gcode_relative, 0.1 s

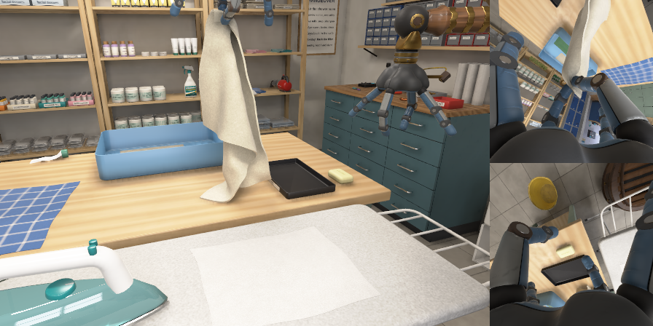R 677 -82 183, 0 0 -100, -34 94 0, 75, tips 0 -47 179, 146 0 157, 0 47 179, -146 0 157. L 760 397 483, 52 9 -85, -85 2 -52, 1, tips 0 11 177, 116 0 177, -1 -9 175, -116 0 177. Camera -67 622 424, 89 -29 -35, -32 -95 -2

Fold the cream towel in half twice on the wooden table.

T1 G91 G1 X0.0 Y0.0 Z0.0 A0.0 B0.0 C0.0 S75.3
T2 G91 G1 X0.0 Y0.0 Z0.0 A0.0 B0.0 C0.0 S0.0
